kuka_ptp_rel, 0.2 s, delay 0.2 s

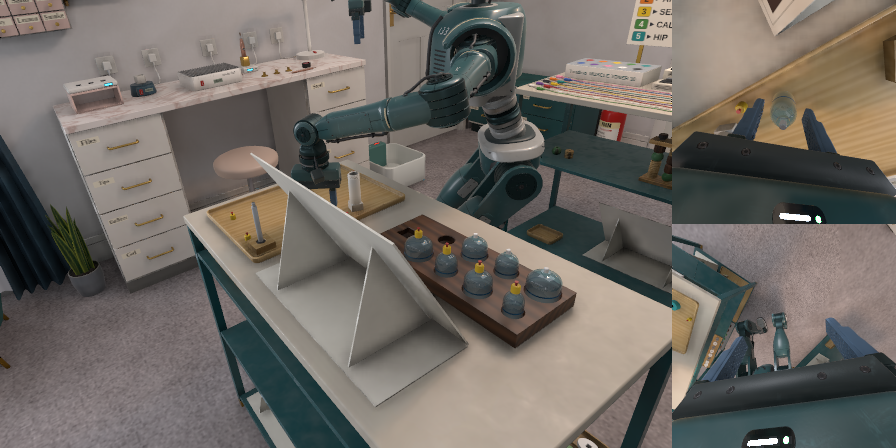R joints 113 52 -77 105 -67 114 -120, 389 -235 337, 0 0 -100, 0 -100 0, 110. L joints 82 77 -96 94 -93 77 -70, 422 457 38, -1 0 -100, 100 5 -1, 54. Torso joints 335. Base. Camera 185 1397 558, 18 -85 -50, -98 -16 -9

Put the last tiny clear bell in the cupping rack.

L: PTP_REL {A1 -0.03, A2 0.06, A3 -0.01, A4 0.03, A5 0.00, A6 -0.03, A7 -0.02}
L: GRIP(23.8)
